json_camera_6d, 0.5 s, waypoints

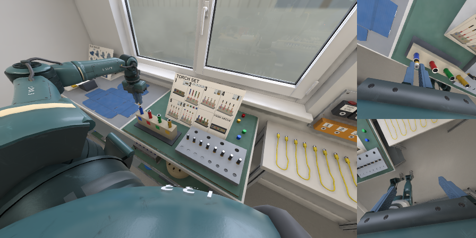R 481 73 56, 0 72 70, 79 43 -44, 110. L -225 -100 675, -1 72 69, 96 20 -20, 13. Base. Head 38 44. Camera 591, 0 -72 -70
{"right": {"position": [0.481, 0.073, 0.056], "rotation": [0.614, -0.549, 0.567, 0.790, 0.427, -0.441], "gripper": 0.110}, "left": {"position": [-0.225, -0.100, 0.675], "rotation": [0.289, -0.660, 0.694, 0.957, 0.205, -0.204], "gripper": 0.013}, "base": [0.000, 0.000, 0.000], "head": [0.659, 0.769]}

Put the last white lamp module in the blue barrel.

{"right": {"position": [0.481, 0.073, 0.056], "rotation": [0.614, -0.549, 0.567, 0.790, 0.426, -0.441], "gripper": 0.110}, "left": {"position": [-0.227, -0.087, 0.687], "rotation": [0.289, -0.657, 0.697, 0.957, 0.204, -0.205], "gripper": 0.009}, "base": [0.000, 0.000, 0.000], "head": [0.657, 0.768]}
